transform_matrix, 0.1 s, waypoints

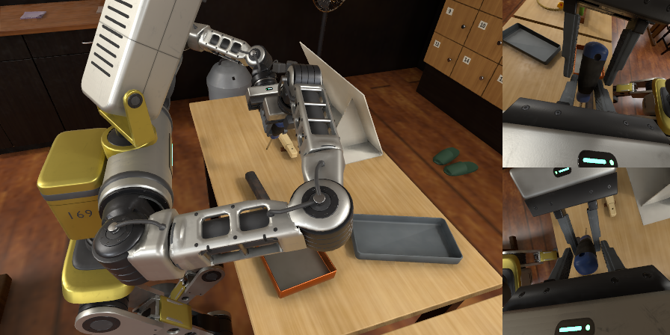R 375 115 256, -5 52 -85, 100 9 -1, 53. L 374 127 234, 7 -82 -57, -100 -9 0, 31. Base. Camera 177 -550 732, 14 73 -67, 98 -18 1
right matrix: -0.070 0.996 -0.049 0.375 0.851 0.085 0.518 0.115 0.520 -0.005 -0.854 0.256; gripper: 0.053
left matrix: 0.053 -0.996 0.071 0.374 -0.569 -0.089 -0.818 0.127 0.821 0.003 -0.571 0.234; gripper: 0.031
base: 0.000 0.000 0.000

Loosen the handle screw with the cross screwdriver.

right matrix: -0.074 0.996 -0.052 0.375 0.848 0.091 0.523 0.115 0.525 -0.005 -0.851 0.257; gripper: 0.052
left matrix: 0.059 -0.996 0.074 0.373 -0.567 -0.094 -0.818 0.127 0.822 0.007 -0.570 0.235; gripper: 0.021
base: 0.001 0.000 -0.001
